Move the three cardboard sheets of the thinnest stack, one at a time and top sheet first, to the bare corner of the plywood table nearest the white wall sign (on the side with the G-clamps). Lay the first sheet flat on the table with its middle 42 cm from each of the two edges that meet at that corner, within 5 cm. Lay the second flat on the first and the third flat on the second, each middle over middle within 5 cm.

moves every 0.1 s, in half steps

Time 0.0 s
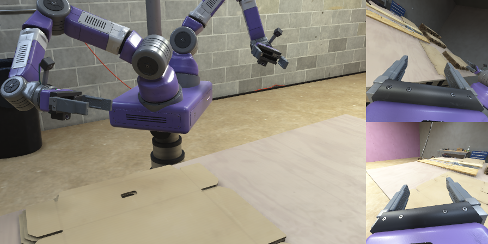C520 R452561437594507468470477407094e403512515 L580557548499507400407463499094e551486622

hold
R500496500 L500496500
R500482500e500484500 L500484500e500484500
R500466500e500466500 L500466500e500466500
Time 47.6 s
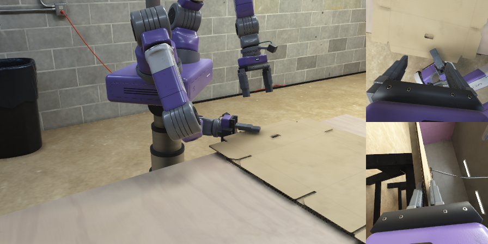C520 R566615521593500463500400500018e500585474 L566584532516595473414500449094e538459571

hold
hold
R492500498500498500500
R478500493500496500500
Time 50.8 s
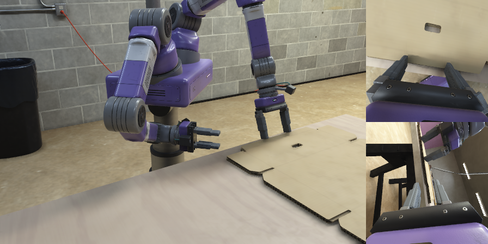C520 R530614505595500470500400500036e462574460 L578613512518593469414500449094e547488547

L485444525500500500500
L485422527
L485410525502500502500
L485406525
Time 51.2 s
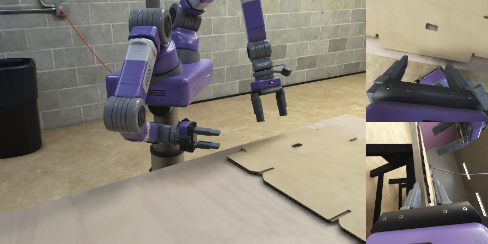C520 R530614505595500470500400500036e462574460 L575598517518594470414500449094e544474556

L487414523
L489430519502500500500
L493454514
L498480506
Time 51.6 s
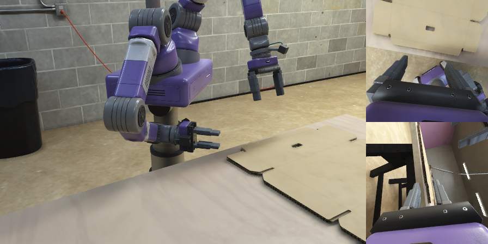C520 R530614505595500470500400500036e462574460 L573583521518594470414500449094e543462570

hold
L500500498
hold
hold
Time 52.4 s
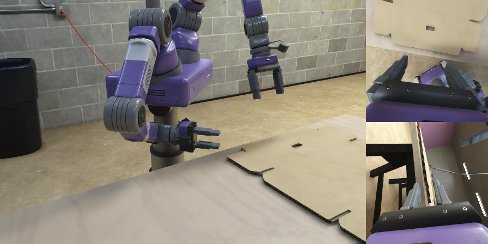C520 R530614505595500470500400500036e462574460 L572582521518594471414500449094e543462571

hold
hold
hold
hold
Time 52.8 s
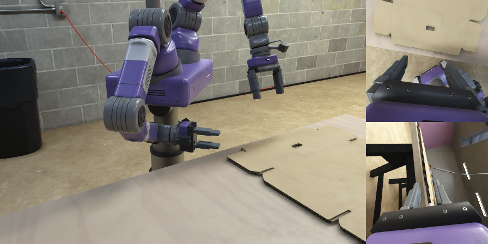C520 R530614505595500470500400500036e462574460 L572582522518594471414500449094e543462571

done
